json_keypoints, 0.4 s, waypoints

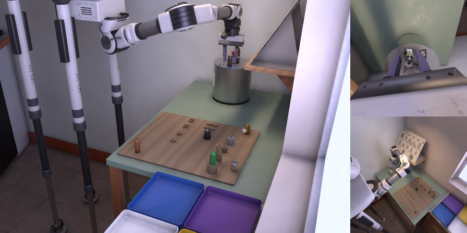R 669 309 225, 0 0 -100, -100 -8 0, 40. Base. Camera 1095 -1257 741, -37 81 -46, 91 41 0
{"arm": {"points": [669.2, 309.0, 344.9, 699.2, 311.8, 224.9, 639.5, 306.7, 224.8]}, "base": [0.0, 0.0, 0.000]}

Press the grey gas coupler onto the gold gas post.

{"arm": {"points": [669.2, 309.0, 344.8, 697.3, 311.5, 224.9, 641.3, 306.9, 224.8]}}
